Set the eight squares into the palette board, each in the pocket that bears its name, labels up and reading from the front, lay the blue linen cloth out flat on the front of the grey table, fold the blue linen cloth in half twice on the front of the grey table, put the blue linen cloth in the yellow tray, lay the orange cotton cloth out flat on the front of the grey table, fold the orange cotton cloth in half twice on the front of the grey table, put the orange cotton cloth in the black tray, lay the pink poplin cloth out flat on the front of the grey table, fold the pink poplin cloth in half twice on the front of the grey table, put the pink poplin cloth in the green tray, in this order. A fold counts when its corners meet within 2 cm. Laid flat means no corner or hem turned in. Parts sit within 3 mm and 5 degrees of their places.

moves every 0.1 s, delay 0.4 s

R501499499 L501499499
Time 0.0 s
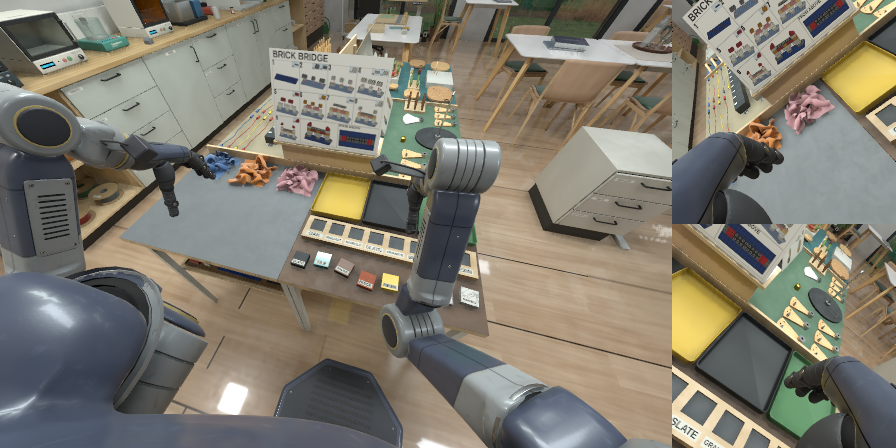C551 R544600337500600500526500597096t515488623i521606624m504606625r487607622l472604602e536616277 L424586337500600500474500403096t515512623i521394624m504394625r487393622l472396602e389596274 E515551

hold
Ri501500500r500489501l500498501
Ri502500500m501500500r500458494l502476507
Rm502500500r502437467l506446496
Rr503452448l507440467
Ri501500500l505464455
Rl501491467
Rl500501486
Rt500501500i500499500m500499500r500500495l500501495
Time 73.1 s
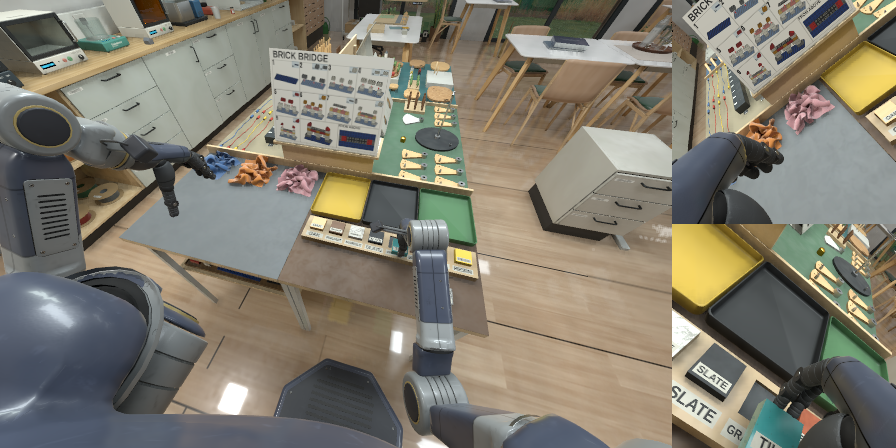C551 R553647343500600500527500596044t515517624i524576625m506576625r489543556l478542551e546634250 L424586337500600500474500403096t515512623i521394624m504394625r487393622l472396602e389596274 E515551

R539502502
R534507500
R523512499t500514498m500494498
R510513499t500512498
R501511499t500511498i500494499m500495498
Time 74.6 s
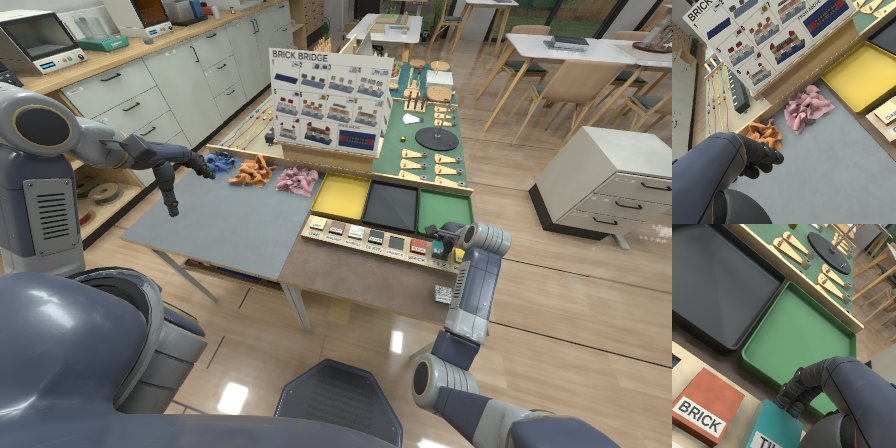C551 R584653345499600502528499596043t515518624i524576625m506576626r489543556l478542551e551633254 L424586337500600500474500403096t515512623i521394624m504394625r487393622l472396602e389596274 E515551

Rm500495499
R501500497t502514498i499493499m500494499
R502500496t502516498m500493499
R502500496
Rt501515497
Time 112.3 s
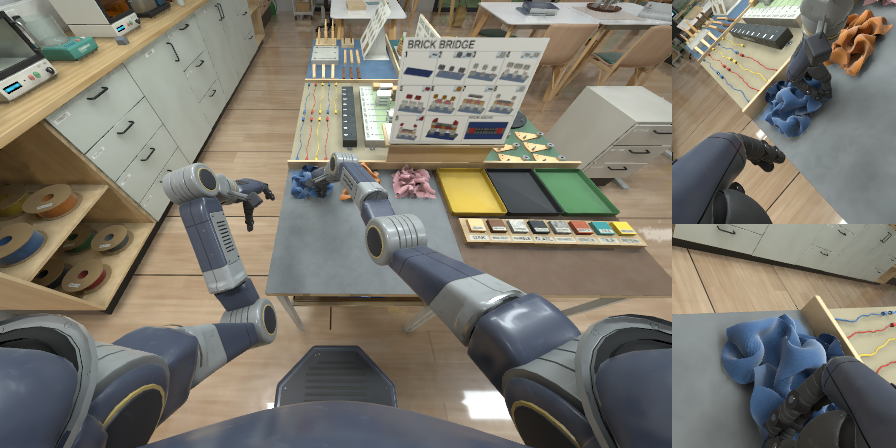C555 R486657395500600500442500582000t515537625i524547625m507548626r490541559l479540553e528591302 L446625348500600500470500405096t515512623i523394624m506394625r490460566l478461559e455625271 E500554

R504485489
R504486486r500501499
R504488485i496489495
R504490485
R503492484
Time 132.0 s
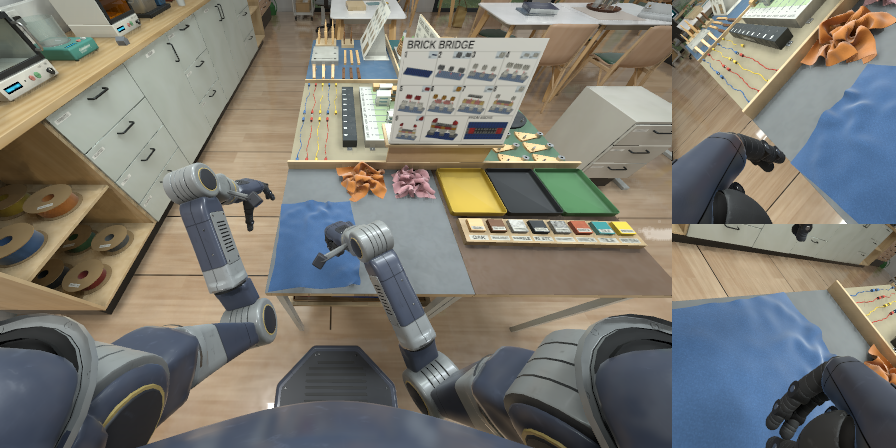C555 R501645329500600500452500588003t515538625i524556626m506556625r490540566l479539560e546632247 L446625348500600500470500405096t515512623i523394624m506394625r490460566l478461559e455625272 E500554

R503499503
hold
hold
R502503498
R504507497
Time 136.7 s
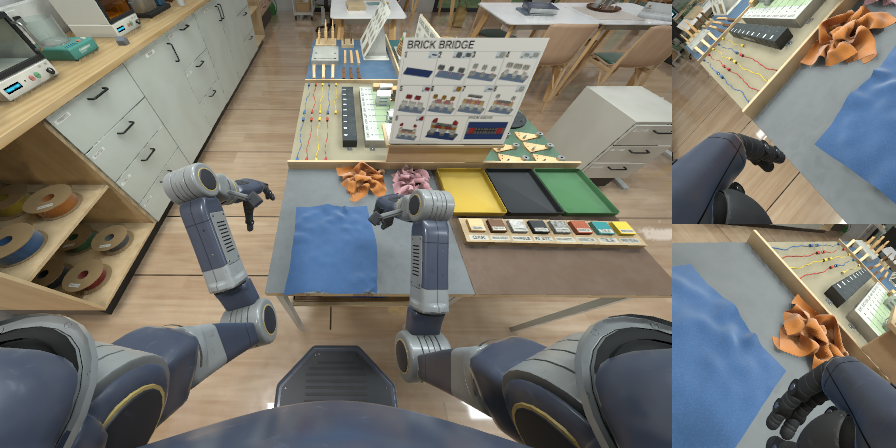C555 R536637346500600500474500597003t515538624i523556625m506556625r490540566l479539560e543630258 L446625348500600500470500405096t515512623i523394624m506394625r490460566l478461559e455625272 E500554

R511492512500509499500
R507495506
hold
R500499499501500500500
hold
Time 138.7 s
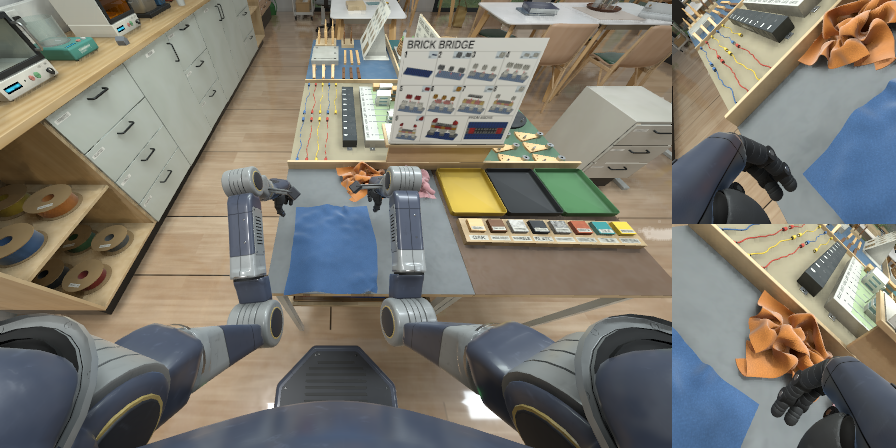C555 R530641369500600500490500600030t515524624i523569625m506570625r490540566l479539560e537623273 L460640364501600499479499402033t515477624i524430625m506429625r490460566l478461559e459625272 E500554

R495521503 L507523505501499500500t500501500i500498500m500498500r500500501
R498520500 L504522501
R500515499 L501516500i500498501
R500509499 L500510500500500500500
L499504500
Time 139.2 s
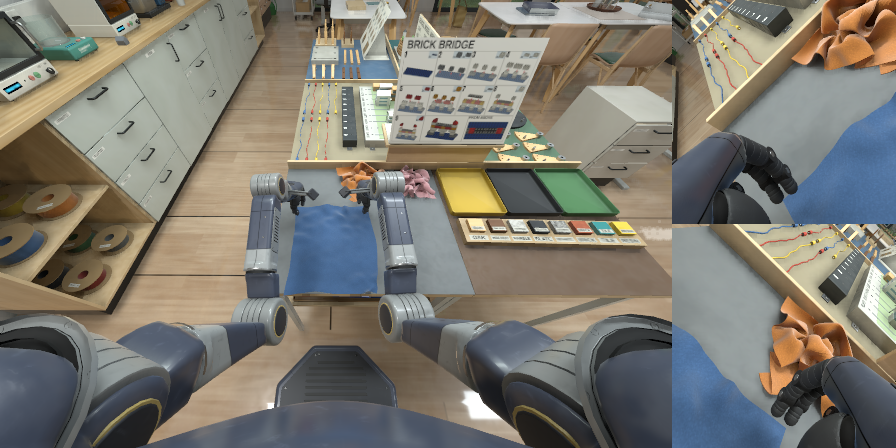C555 R523651374500600500485500599030t515524624i524569625m506570625r490540566l479539560e536622274 L468650371501600500484500401026t515474624i524433625m506432625r490459566l479461559e461624273 E500554

hold
L500500499
hold
hold
R500500500 L499500500
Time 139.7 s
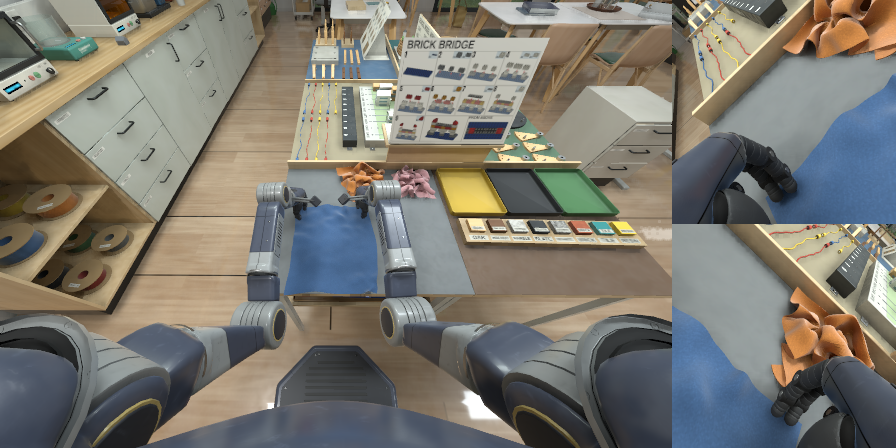C555 R523657374500600500485500599030t515524624i523569625m506570625r490540566l479539560e536623273 L468657372501600500485500401030t515475624i524431626m506430625r490460566l479461560e460625271 E500554

R501500500 L498500501
R502500501 L497500502
R503499501 L497500503
R503499502 L497500503
R504499502 L497500503
R504499502 L497500502i500499500
R504499501 L497500501
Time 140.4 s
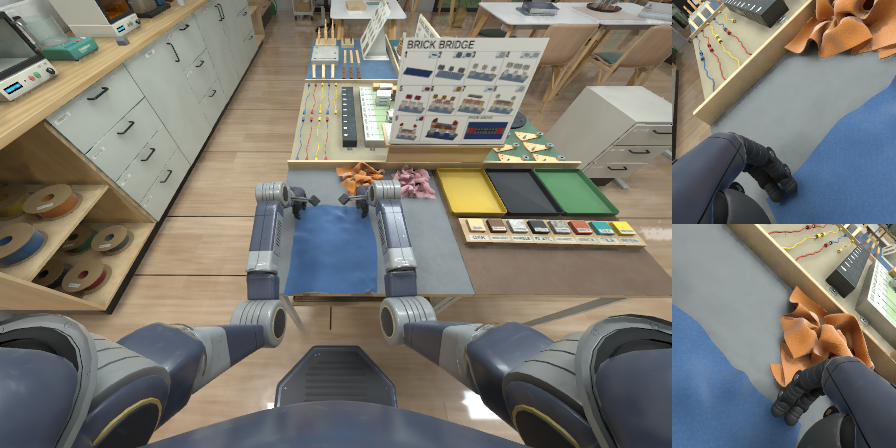C555 R524657374500600500485500599030t515524624i523569625m506570625r490540566l479539560e536623273 L467657373501600500485500401029t515475624i524431625m506430625r490460566l479461560e460624272 E500554

R503499501 L498500501
R502499501
hold
hold
Li500498500
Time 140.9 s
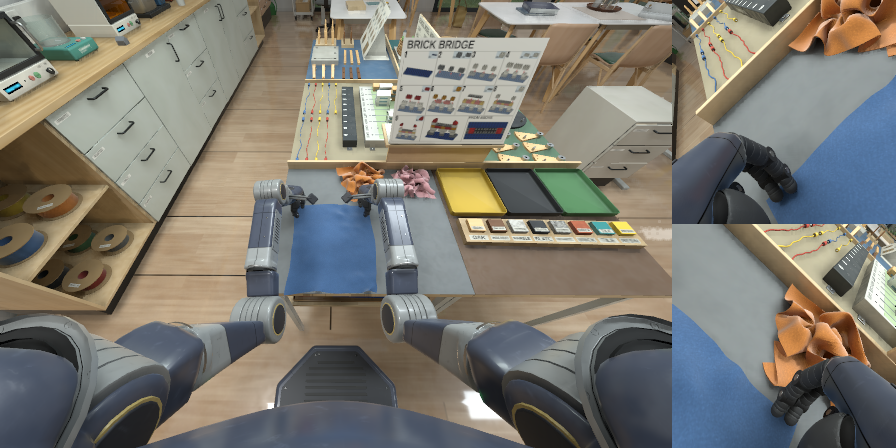C555 R526657375500600500485500599030t515524624i523569625m506570625r490540566l479539560e537623274 L466657375501600500485500401030t515476624i524431625m506430625r490460566l479461560e460624274 E500554

hold
R500498499 L500499499
R500491498 L499491499
R500483498 L499481499t500495500i500502500m500502500r500500499l500500499
R500476499 L500473499t501491498i500505499m500504499r500500497l500500498
R499474500 L501473498t501489498i499506499m500505499l501500497
R500476500 L500476499t500505501i500498501m500498501r500500501l500500501
R500480500 L499480499
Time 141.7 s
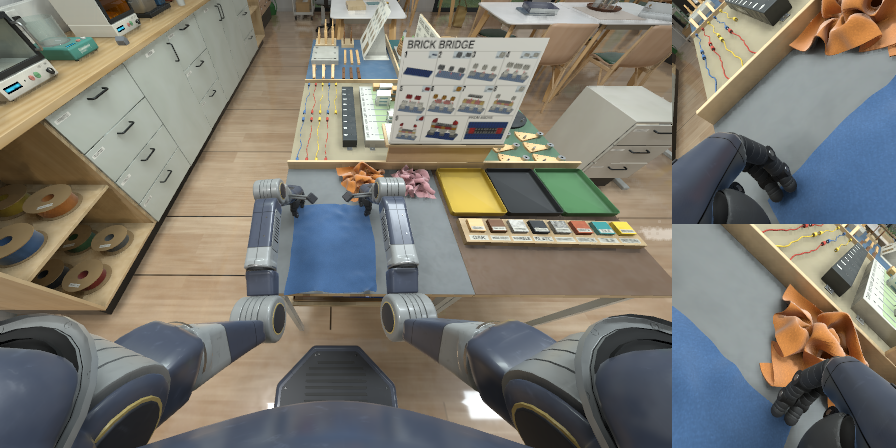C555 R526655376500600500486500599030t515524624i523569625m506570625r490540566l479539560e537622275 L466656375501600500485500401030t515476624i524430625m506430625r490460566l479461560e460623274 E500554

R500488500 L499489499
L500496499i500499500
hold
hold
L501503500
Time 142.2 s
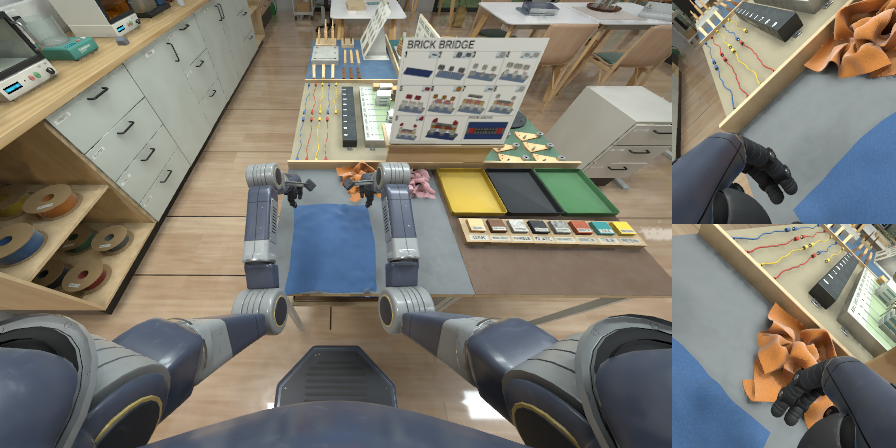C555 R526643376500600500485499599030t515524624i523569625m506570625r490540566l479539560e536620278 L466643374501600500485500401026t516473624i523431626m506432625r490460566l479461559e461621277 E500554

L501507500
L501513500
L501516499
L501518499
L501518499
L501517499
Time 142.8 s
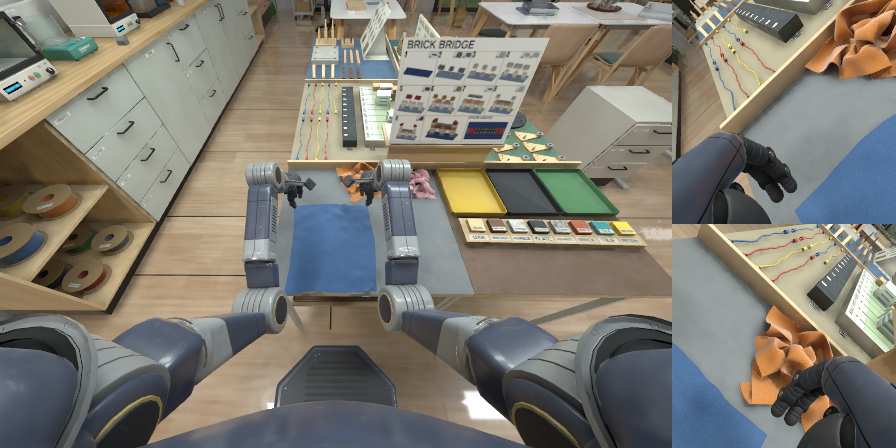C555 R526642376500600500485500599030t515524624i523569625m506570625r490540566l479539560e535620278 L466644375501600500485500401030t515476624i523431626m506431626r490460566l479461559e461621277 E500554

L501515499
L501511499
L501507499
L501503499
hold
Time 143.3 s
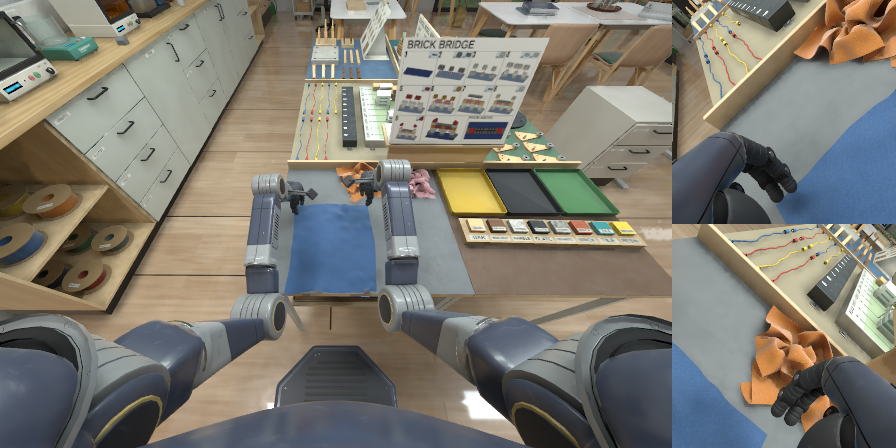C555 R526642376500600500485500599030t515524624i523569625m506570625r490540566l479539560e536620278 L466654375501600500485500401030t515476624i523430626m506431626r490460566l479461559e460623275 E500554

L500501499m501500500
hold
Li501500500
L500501500
L500501502t499500500
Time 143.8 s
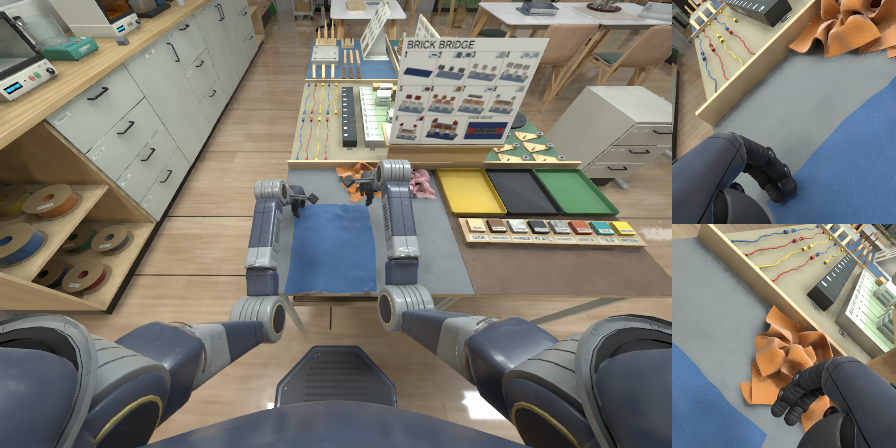C555 R526642376500600500485500599030t515524624i523569625m506570625r490540566l479539560e536620279 L467657375501600500485501401030t515476624i523431625m506431625r490460566l479461559e460624274 E500554

L500501504m500499500
L500502505i500499500
L500502506t500499500
L500502505m499499500
L499502504
L499502502
Li499498500
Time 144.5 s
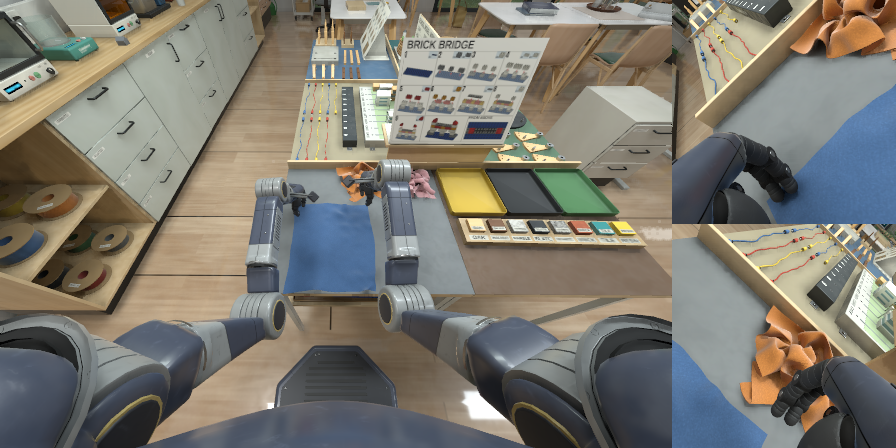C555 R526642376500600500485500599030t515524624i523569625m506570625r490540566l479539560e535620279 L467657377501600500485500401030t514476624i524432625m507431625r490460566l479461559e460623276 E500554

hold
hold
L499493500t501499499
L499483500m501500501e505496505
L499474501t501500500i501501500m501500500
L499472500t500501501m500501500
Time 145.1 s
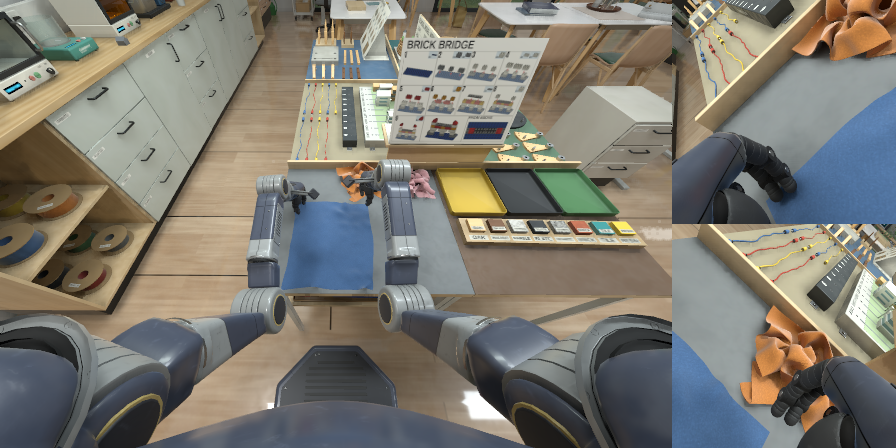C555 R526642376500600500485500599030t515524624i523569625m506570625r490540566l479539560e535620279 L467657379501600500485500401031t514476624i523430625m506430625r490460566l479461559e460622278 E500554

L499475499
L499480499
L500489499
L500495500
hold
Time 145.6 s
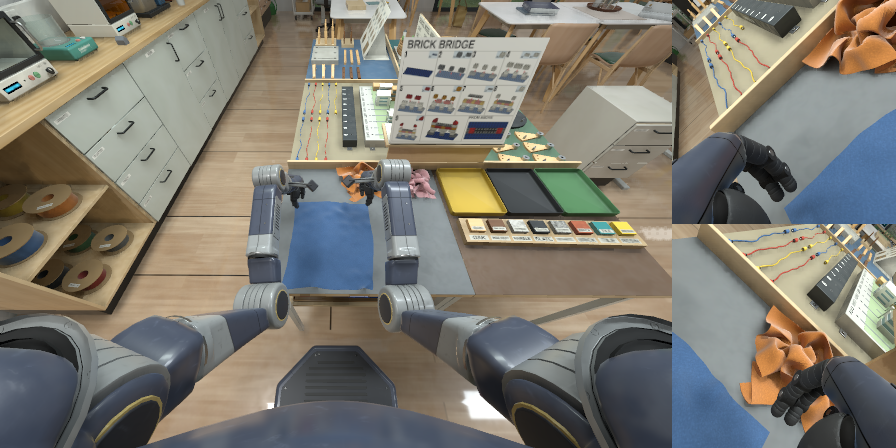C555 R526642376500600500485500599030t515524624i523569625m506570625r490540566l479539560e535620278 L466648379501600500485500401030t515476624i524430625m507430625r490460566l479461559e462620280 E500554

hold
hold
hold
hold
hold
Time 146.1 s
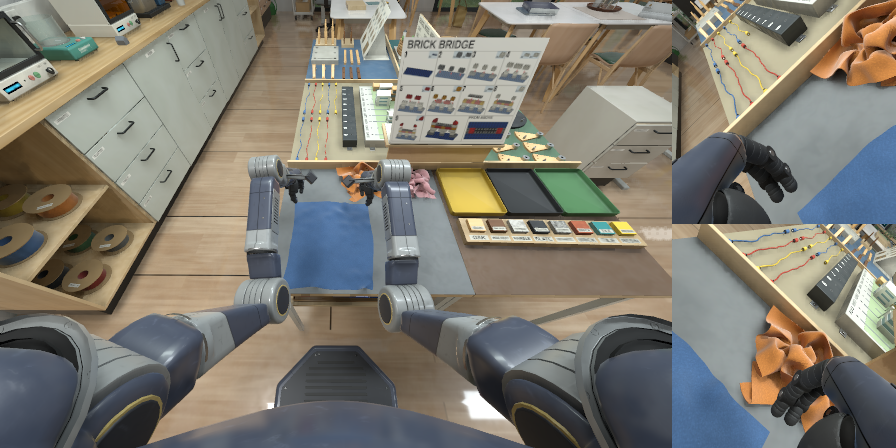C555 R526642376500600500485500599030t515524624i523569625m506570625r490540566l479539560e535620278 L466643379501600500485500401030t515476625i524431625m506431625r490460566l479461559e462618282 E500554

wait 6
R500502499 L500503498
R499506499 L501507497
R498512499 L502512498
R498517500 L502516499
R498519500 L502519498
R498519499 L501520498
R498518499 L501518499
R499515499 L500516499
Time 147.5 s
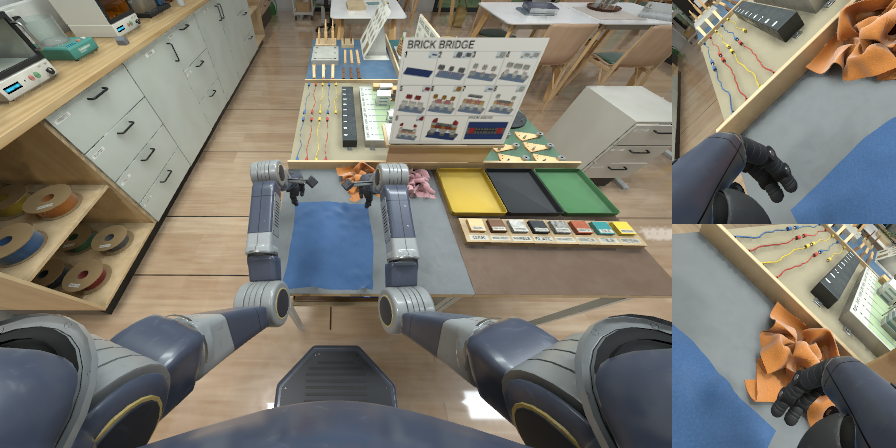C555 R525646376500600500485500599030t515524624i523569625m506570625r490540566l479539560e536620278 L467647379501600500485500401030t515476625i524431625m506431625r490460566l479461559e462619280 E500554

R499510500 L499511498
R499507499 L499506498
L500503498
hold
hold
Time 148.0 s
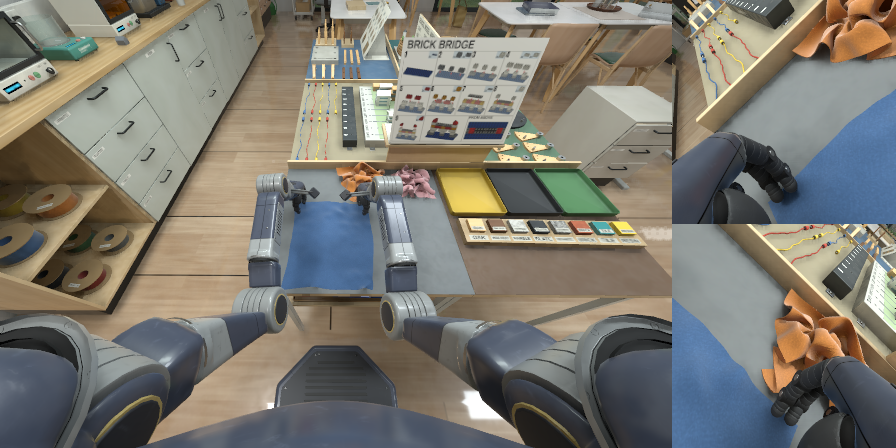C555 R524656376500600500485500599030t515524624i523569625m506570625r490540566l479539560e537622275 L467657379501600500485500401030t515476625i524431625m506431625r490460566l479461559e461621278 E500554

Rt500503501i500497501m500497501 Lt500495500i500503500m500504500
Rt500504501m500496501 Li500504500m500505500
Rt500505500i500496500m500495500 Lt500494500i500504500m500505500
Rt501506500i500494500m500494500 Lt500494500i500504500m500505500
Rt501506500i500494500m500494500 Li500504500m500505500
Ri500494500m500495500 L499504499t500494499i500504500m500505500
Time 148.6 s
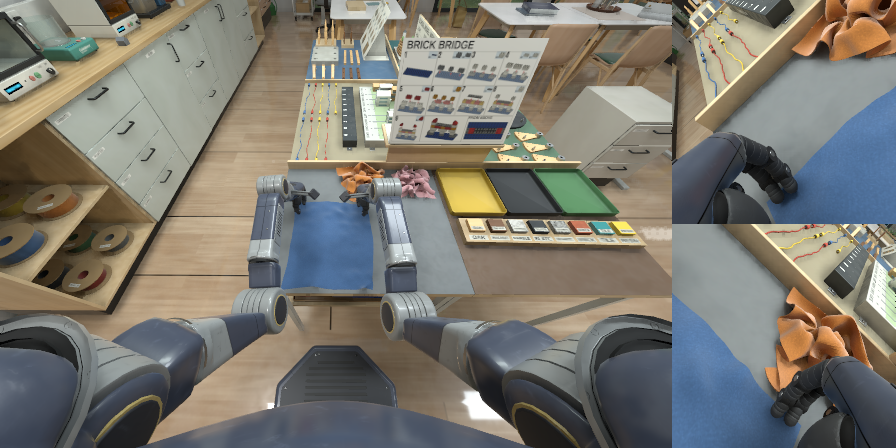C555 R524657377500600500485499599028t514525625i524568626m506568625r490540566l479539560e537622275 L467657379501600500485500401026t515474625i524432625m506433625r490460566l479461559e461621278 E500554

Rt500506500i500494500m500494500 Lt500493499i500505500m500505500
Rt500506500i500494500m500494500 Li500505500m500505500
Rt500506500i500494500m500494500 Li500505500m500505500
Rt500506499i500493499m500494499 L500503498t500496500i500504500m500505500
Rt500506500i500493499m500494500 Li500504500m500505500
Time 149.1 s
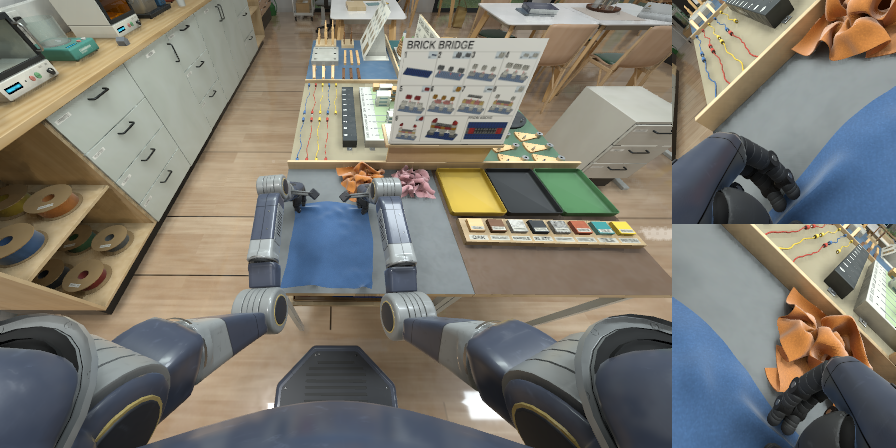C554 R524657377500600500485499599012t515533625i524559626m506560626r490540566l479539560e537622276 L467657379501600500485500401013t515468625i524439625m506441625r490460566l479461559e461621278 E500554

Rt500507499i500494498m500494499 Lt500496500i500504500m500505500
Rt500504499i499496499m500495499 Lt501495500i500505500m500505500
Rt501510497i498496499m499496498r500500499l500500499 Lt501494500i500505500
Rt501514496i497494498m499494497r500500497l500500498 Lt500498499i499506499m500500499
Rt501516495i498493497m499493496l501500497 Lt501492498i498503499m500504498
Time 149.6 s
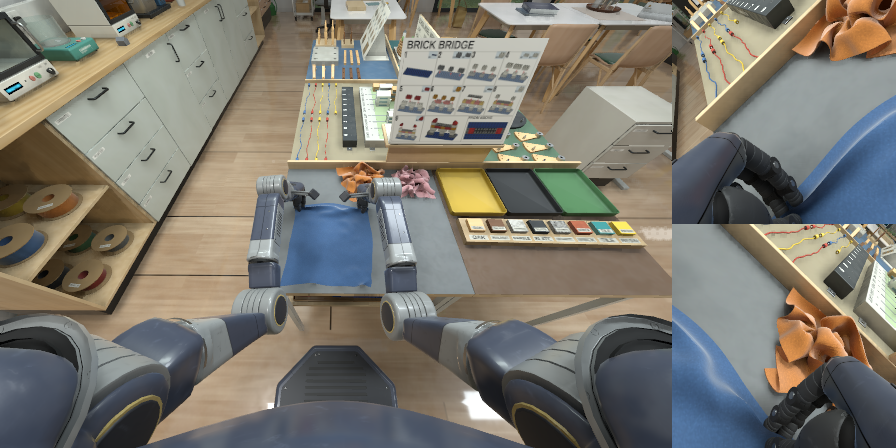C555 R524657377500600501485499599000t515537626i525551626m507552627r490540566l479539560e537622276 L467657379501600501485501401000t514463625i524446625m506449625r490460566l479461559e461622278 E500554

Rr500500497 Lt501487496i498505498m499507497r500500498l500499498
Rr500500497l501501497 Lt501484495i498504498m499508497r500500497l501500497
Rr500500497 Ll501500497
Rr500500497l500500498 Lr500500497l501500498
Rt502519493i497490496m499491495r500500497l500500498 Lt502480493i499506497m499509495r500500497l500500498
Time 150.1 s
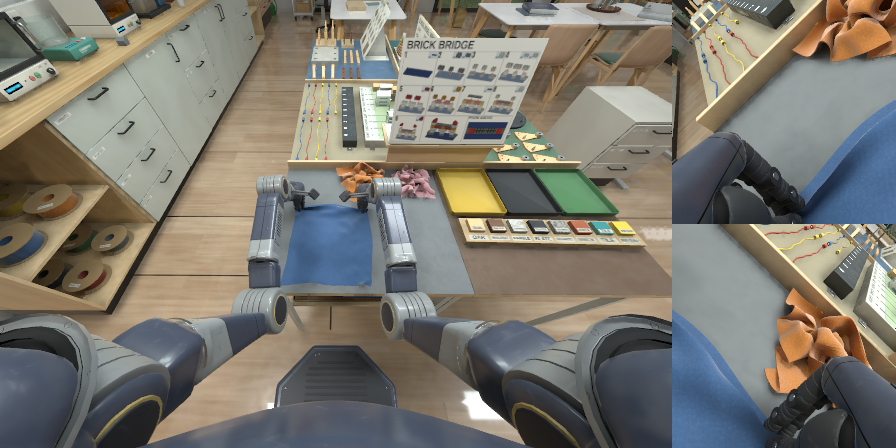C555 R524657377500600501485499599000t515538626i524551626m507552626r490540563l479539557e537622276 L467657379501600501485501401000t515463625i524451625m507450626r490460566l479461559e461622278 E500554

Rt503528488i495486495m498487493r500501498 Lt503471488i497510495m498513492r500500497l500500498
Rt504533485i494484493m498485491r500501498l500501498 Lt504467485i496512494m498515491r500500497l500500498
Rt503532485 Lt504467485r500500497l500499498
Rr499501498l500501499 Lt504466485m497516491l500499498
Ri493486494l500501499 Li494509496m497516491r499499498l500499498
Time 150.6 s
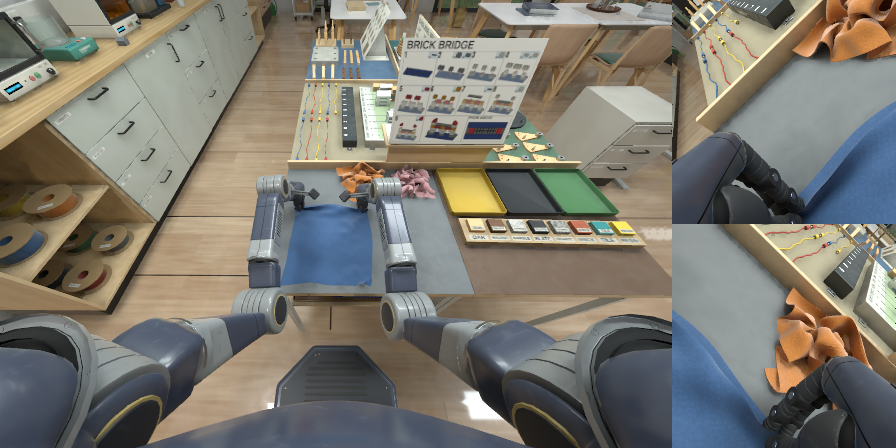C555 R524657377500600501485499599000t515539625i525551626m507552626r490540559l479540553e537622276 L467657379501600501485501401000t514463625i523452625m506451626r491460561l479461555e461622278 E500554

Rr500501499
Rr500502499 Li496511495r500499499l500499499
R500496498e496499501 L499498497i498513494r500498499
R501488497 L499491495
R500502501 L499500499500500500500
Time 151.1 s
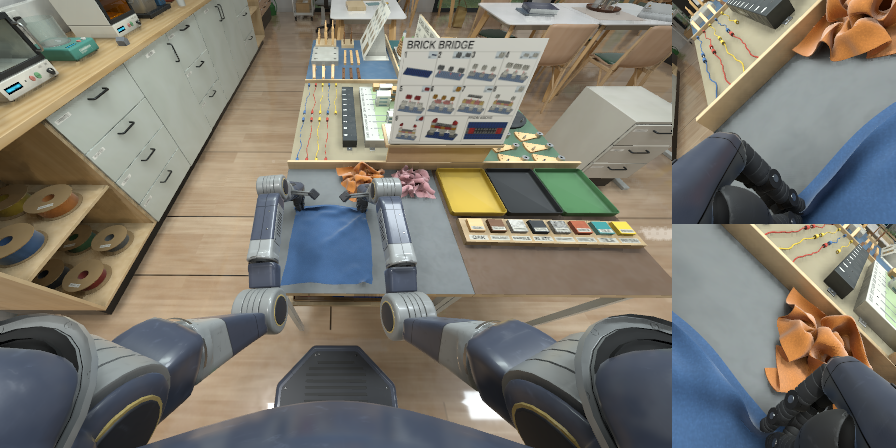C555 R524657377500600501485499599000t516540625i527549625m505549625r490542556l478541551e537622276 L467657379501600501485501401000t514462625i522452625m506451626r490460557l479459552e461622278 E500554

Lr500499499
R500504500
hold
hold
R500493497 L499493497
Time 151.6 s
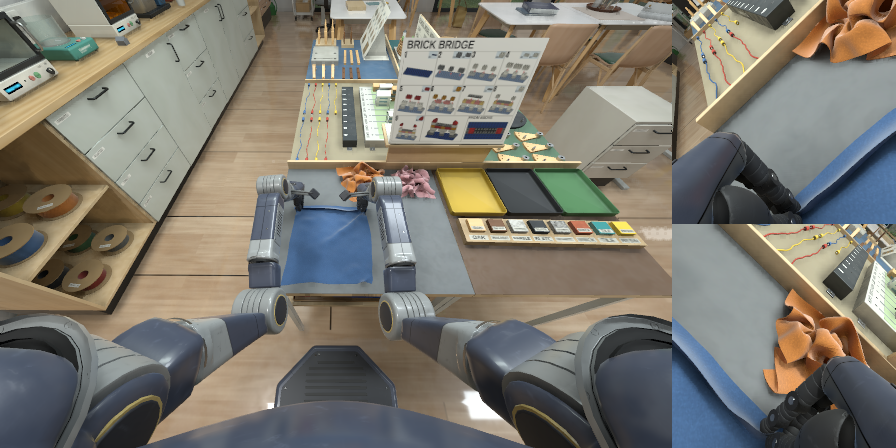C555 R524657377500600500485500599000t516540625i527549625m505549625r490543556l478541551e536622275 L467657379501600501485501401000t514463625i519452625m506453626r490458556l478459551e461621278 E500554

R500486495 L499485495
R500481494 L499480494500500501500
R500480492 L498479492
R500481491 L499480490
R501482489 L500482488499500501500
R501483487 L500483486
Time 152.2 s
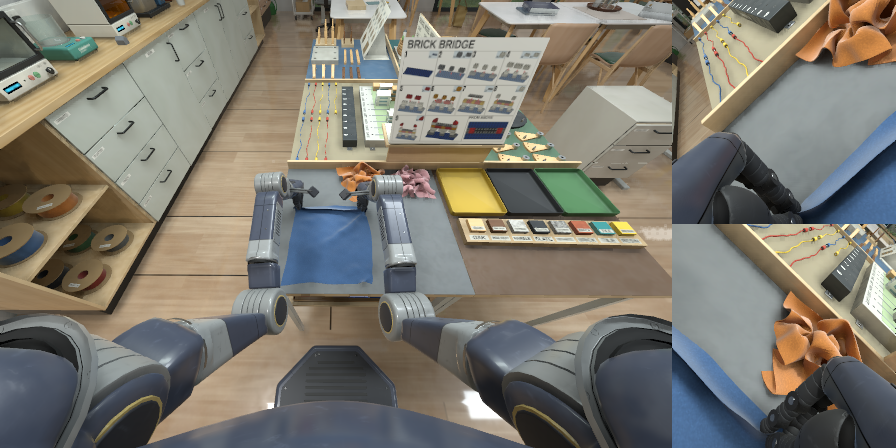C555 R524653375500600500486500599000t516540625i527549625m505549625r490543556l478541551e536622275 L467653378501600501485501401000t514463626i519452625m506453626r490457556l478459551e461622277 E500554

R500484485 L499483484
R499484484 L499485483
R498485483 L500487482
R498487482 L500488482
R498489482 L500489481
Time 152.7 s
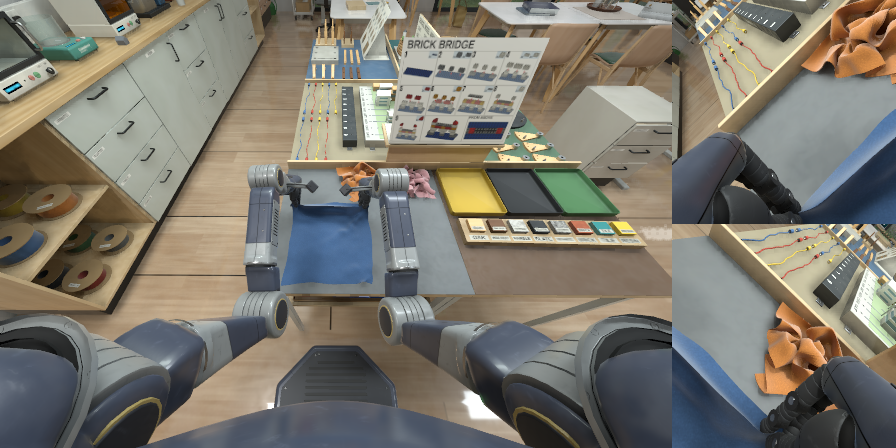C555 R524643370500600501485499599000t516540625i527549625m505549625r490543556l478541551e535623273 L467643372499600500485500401000t514463626i519452625m506453626r490457556l478459551e461622276 E500554

R498491481 L501490481
R499493479 L500492480
R500494479 L500494479
R501496479 L500496478
R500496479 L500497478
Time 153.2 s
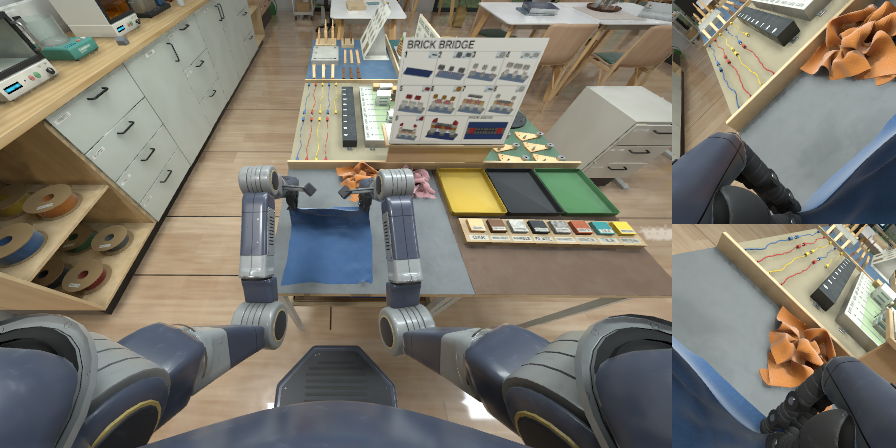C555 R523636360500600501486499599000t516540625i527549625m505549625r490543556l478541551e536625269 L466636362499600500485500401000t514463626i519452625m506453626r490457556l478459551e461625271 E500554

R499496479 L499497479
R500497482 L499497482
R500497486 L499497486
R500498492 L500498492
hold
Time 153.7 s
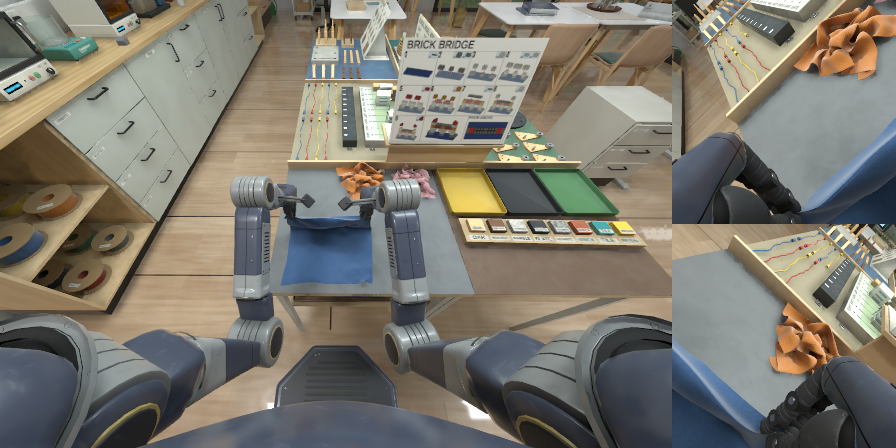C555 R523634349500600501485499599000t516540625i527549625m505549625r490543556l478541551e538628263 L466634351499600500485500401000t514463626i519452625m506453626r490457556l478459551e459628265 E500554

L500500499
hold
hold
R500501496501500500500 L500500496501500500500
R500503493503500500500 L500502492503500499500
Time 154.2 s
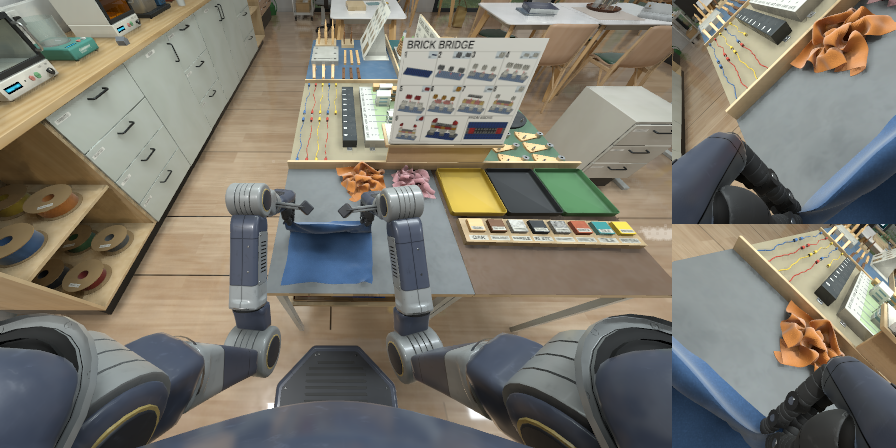C555 R523633345500600500485500599000t516540625i527549625m505549625r490543556l478541551e539629259 L466633346499600500485500401000t514463626i519452625m506453626r490457556l478459551e458629261 E500554

R500504488505500501500 L499503486505500499500
R500505483507500501500 L499505481507500499500
R500506481508500501500 L499506479508500499500
R500507481508500501500 L499507479508500499500
R501507481507500501500 L499507479507500499500
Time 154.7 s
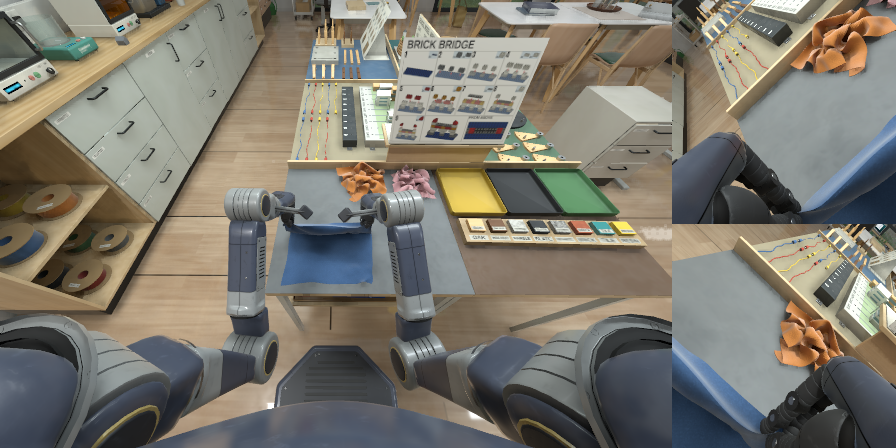C555 R523634343500600503485497599000t516540625i527549625m505549625r490543556l478541551e540630257 L466633344500600503485503401000t514463626i519452625m506453626r490457556l478459551e457630258 E500554

R500508480507500501500 L499507479507500499500
R500509481508500502500 L500508480508500499500
R499510482508500502500 L500510481508500499500
R499511483507500501500 L500512482507500499500
R500512484506500501500 L500513482507500498500
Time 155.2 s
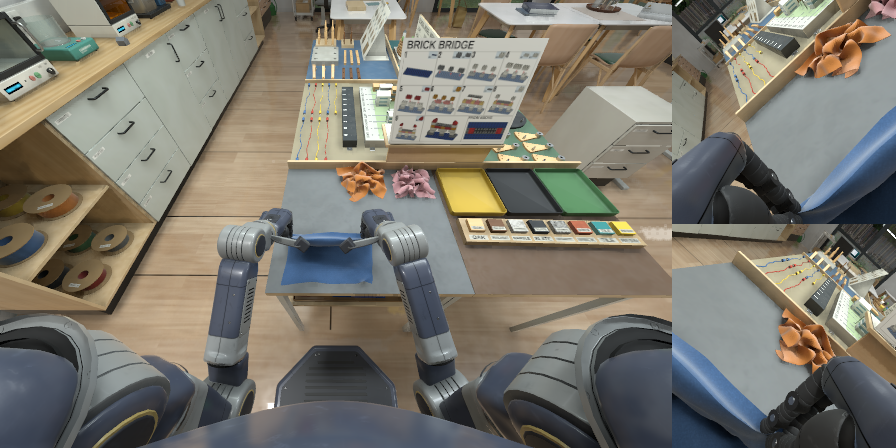C555 R523637334498598517486483597000t516540625i527549625m505549625r490543556l478541551e551633240 L465637334502599517485517403000t514463626i519452625m506453626r490457556l478459551e448633239 E500554

R500513485506500501500 L500513483506500499500
R500513485506500501500 L500514484506500499500
R499514485506500501500 L499514485506500499500
R499514486506500501500 L498514485506500499500
R500513487506500501500 L499514486506500499500
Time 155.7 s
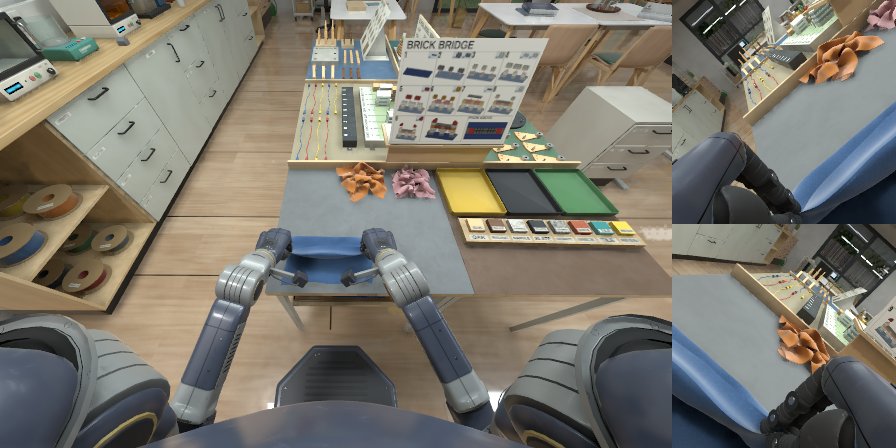C554 R522643325495595530486469594000t516540625i527549625m505549624r490543556l478541551e565629223 L465643325504595530486530406000t514463626i519452625m506453625r490457556l478459551e436628217 E500554

R501511489505500501500 L500513487505500499500
R501509492504500500500 L500509490503500499500
R500506495 L500506493502500500500
R500502497501500500500
R500500499 L500501499
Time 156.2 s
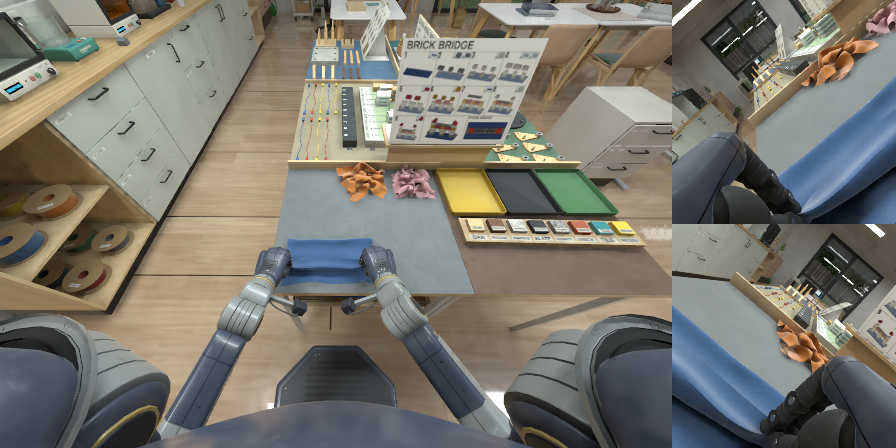C554 R522651319494591541487459590000t516540625i527549625m505549624r490543556l478541551e574623211 L465651318506591540486541410000t514463626i519453624m506453625r490457556l478459551e430619202 E500554

hold
R500500500
hold
hold
hold
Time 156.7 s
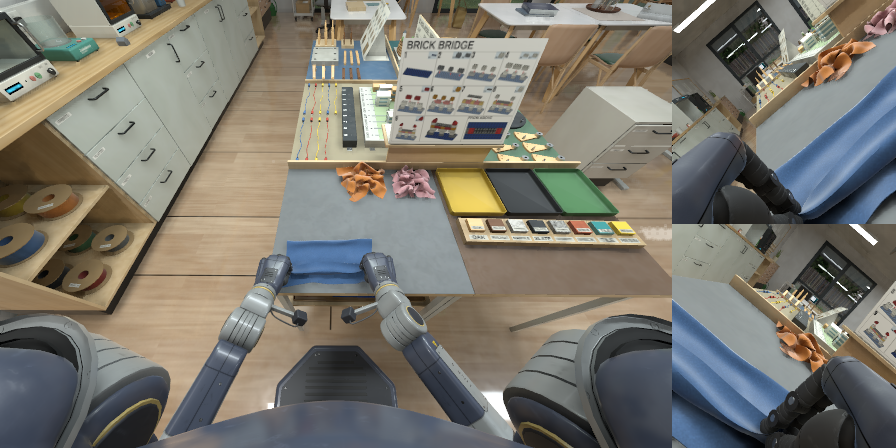C554 R522653317494590543487456589000t516540625i527549625m505549624r490543556l478541551e574621207 L465653315506590543486543411000t514463626i519453624m506453625r490457556l478459551e432616197 E500554

L500500501
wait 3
R500498501 L499497500
R500497503 L499495501
R501494506 L500493503
R501493507 L500492504e493502506
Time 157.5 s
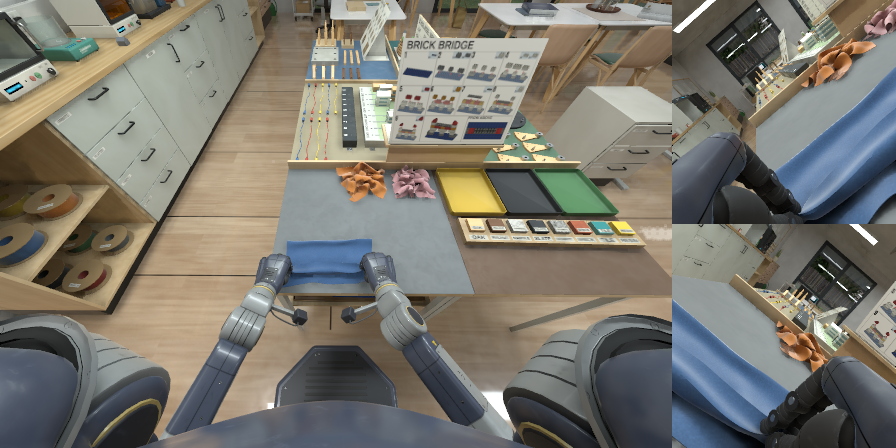C554 R522653317494590543487456589000t516540625i527549625m505549624r490543556l478541551e574621207 L465653316506590543486543411000t514463626i519453624m506453625r490457556l478459551e432617197 E500554

R501495506 L499495504
R501498504 L498499503
R501501502 L499501501
R501502500 L500502500
R501502500
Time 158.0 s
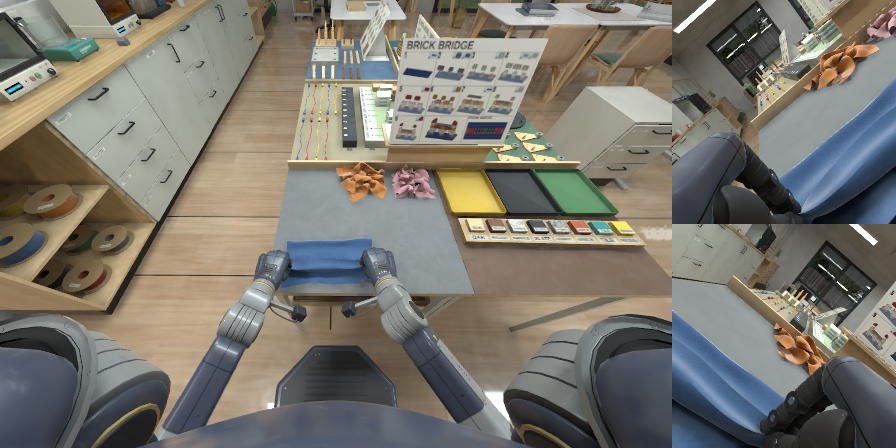C554 R520655323493590543486456589000t516540625i527549625m505549624r490543556l478541551e573627213 L463654321506590543487543411000t514463626i519453624m506453625r490457556l478459551e429622202 E500554

hold
hold
R500500499
hold
hold
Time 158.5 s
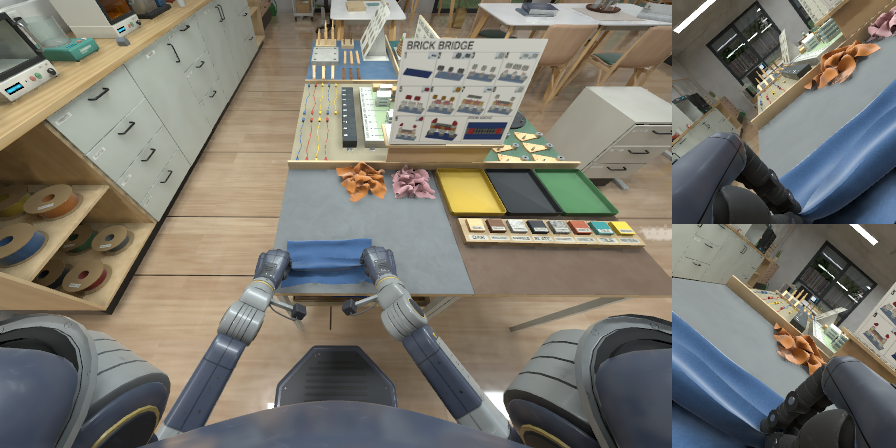C554 R521656324493590543486456589000t516540625i527549625m505549624r490543556l478541551e572627214 L463655321506590543487543411000t514463626i519453624m506453625r490457556l478459551e428622203 E500554

Rt502524489i494491496m500493495r500499501l500500501 Lt503473488i501508496m499508494r500500501l500500501
Rt500502497i497507501m501509500r500499502 Lt502494496i503493501m500490499r500501504
Rt499481500i499524502m502519501r500497506l501498505 Lt500515499i504477502m500477501r500502508l501502504
Rt500476500i500527500m502524501r500498506l500498504 L500500499t500522499i502474500m500474500r500502505l501502507
Rt500478500m501520501l500499503 Lm500480500
Rt500491499i499509498m500510500r500500502l500500502 Lt500510500i500491499m500491500r500500502
Rr500500502 Lt500502500l500500502
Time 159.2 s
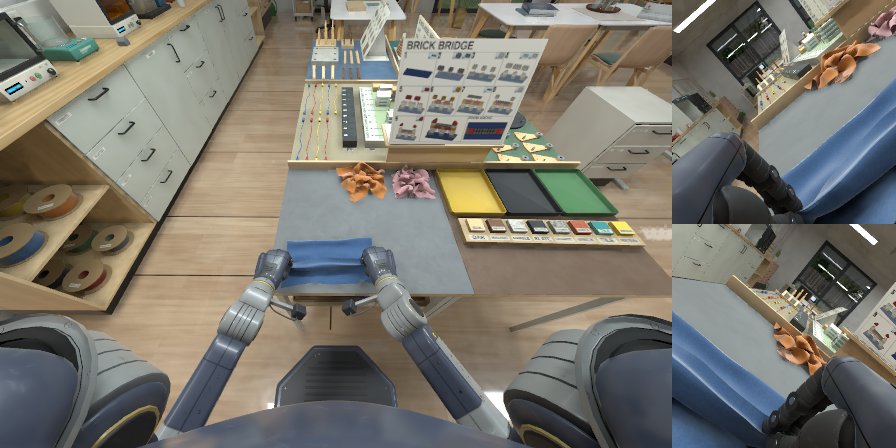C554 R521656324493590543486456589000t515540625i525550625m505551624r490542557l478541552e572627214 L463655321506590543487543411000t515462625i522449625m507450625r490458557l478459552e428622203 E500554

Rr500500502l500500502 Lr500500502
Rr500500502 Lr500500502
Rr500500502l500500502
hold
Rl501500501
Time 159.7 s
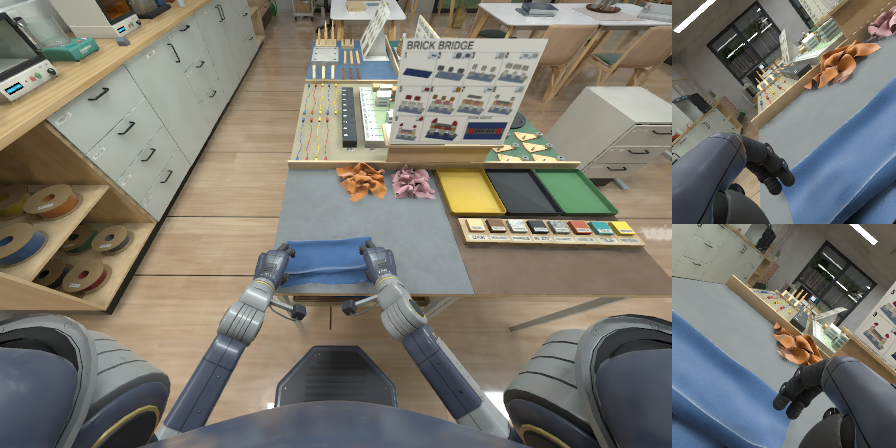C554 R521656324493590543486456589045t515517624i524577625m506577625r490540564l478540557e572627214 L463655321506590543487543411045t515483624i524423625m507423626r490459564l479461559e428622203 E500554

R500499497 L500499498
R500497494 L500497495
R500496490 L500495490
R500496486 L500494486
R502492486498500500500 L499491485499501500500
R504487488496500500500 L498488488496500500500
R504484493494500499500 L496484494494500501500
